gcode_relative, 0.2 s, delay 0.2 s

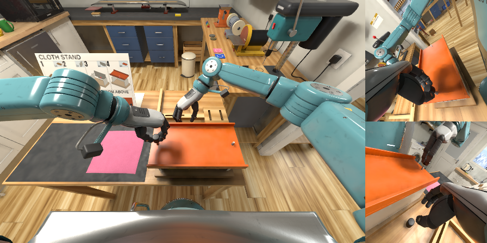R 455 -16 105, -21 0 -98, -34 94 7, 32, tips 15 23 124, 24 70 125, 6 71 125. L 330 84 182, 0 0 -100, -42 91 0, 15, tips 15 -31 124, 24 -59 126, 6 -62 125. Base. Head 0 53. Camera 141 0 517, 60 0 -80, 0 -100 0

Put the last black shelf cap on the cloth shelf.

T1 G91 G1 X0.4 Y-0.4 Z-12.6 A0.0 B0.0 C0.0 S32.2
T2 G91 G1 X0.0 Y0.0 Z0.0 A0.0 B0.0 C0.0 S0.2
